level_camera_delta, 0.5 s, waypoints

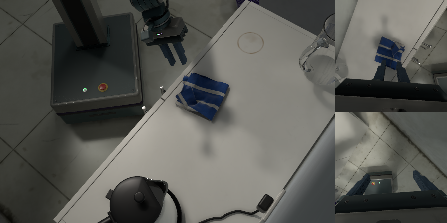R -702 979 430, 0 100 0, -99 0 -11, 110. L -54 892 569, 31 88 -37, -90 40 20, 26. Camera 1839, -8 91 42, 100 9 0

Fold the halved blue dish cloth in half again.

R500501500500500500500 L510540515508427528500
